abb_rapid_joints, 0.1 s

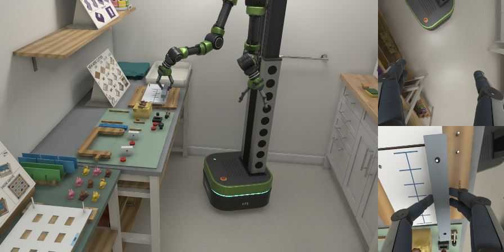R joints -31 19 72 -28 -64 -129, 570 25 95, -3 2 -100, -97 23 3, 23, tips 0 -20 145, 12 20 146, -12 20 146. L joints 65 -18 125 -38 -98 -113, 137 488 167, 0 -6 -100, -78 62 -4, 126, tips 0 75 145, 12 -74 147, -12 -74 147. Torso joints 816. Base. Camera 847 2204 949, -18 -87 -46, -98 18 3
T_ROB_R: MoveAbsJ [-31.1,18.6,72.2,-28.4,-64.2,-128.9], vmax, fine, tool0;
T_ROB_R: g_MoveTo 23.1;
T_ROB_R: Set_thumb [0.0,-19.8,144.8];
T_ROB_R: Set_index [11.5,20.5,146.3];
T_ROB_R: Set_middle [-11.5,20.3,146.3];
T_ROB_L: MoveAbsJ [64.8,-17.7,124.8,-37.7,-97.5,-112.6], vmax, fine, tool0;
T_ROB_L: g_MoveTo 126.1;
T_ROB_L: Set_thumb [0.0,75.2,145.4];
T_ROB_L: Set_index [11.5,-74.1,146.5];
T_ROB_L: Set_middle [-11.5,-74.1,146.5];
Set_torso [815.8];
Set_base [0.0,0.0,0.0];

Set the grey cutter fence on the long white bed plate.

T_ROB_R: MoveAbsJ [-31.1,18.7,71.7,-28.4,-63.8,-128.6], vmax, fine, tool0;
T_ROB_R: g_MoveTo 8.7;
T_ROB_R: Set_thumb [0.0,-0.7,136.8];
T_ROB_R: Set_index [11.5,3.6,140.3];
T_ROB_R: Set_middle [-11.5,2.5,139.4];
